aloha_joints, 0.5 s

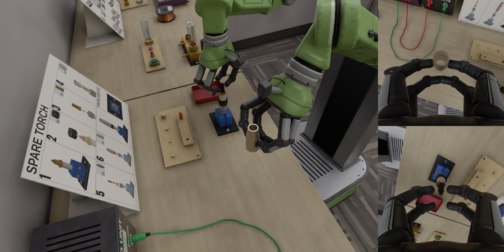R joints -19 4 74 33 122 145 128, 539 -42 141, 1 0 -100, 97 22 0, 20, tips 18 -18 131, 18 18 130, -18 18 130, -18 -18 130. L joints 0 -22 79 66 144 109 -125, 596 204 195, 56 2 -83, 2 -100 -1, 20, tips 18 17 131, 18 -20 131, -18 -5 131, -18 5 131. Torso joints 744. Base. Camera 828 455 640, -22 -62 -75, -88 46 -12
[0.006, -0.376, 1.385, 1.152, 2.516, 1.904, -2.177, 0.16, 0.018, 0.017, 0.131, 0.018, -0.020, 0.131, -0.018, -0.005, 0.131, -0.018, 0.005, 0.131, -0.330, 0.073, 1.300, 0.576, 2.129, 2.530, 2.237, 0.16, 0.018, -0.018, 0.131, 0.018, 0.018, 0.130, -0.018, 0.018, 0.130, -0.018, -0.018, 0.130, 0.744, 0.000, 0.000, 0.000]

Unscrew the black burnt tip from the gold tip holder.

[0.006, -0.376, 1.386, 1.153, 2.517, 1.904, -2.177, 0.04, 0.018, 0.009, 0.127, 0.018, -0.008, 0.126, -0.018, 0.007, 0.124, -0.018, -0.007, 0.124, -0.329, 0.077, 1.306, 0.565, 2.129, 2.531, 2.211, 0.04, 0.018, -0.010, 0.131, 0.018, 0.010, 0.130, -0.018, 0.010, 0.130, -0.018, -0.010, 0.130, 0.744, 0.000, 0.000, 0.000]
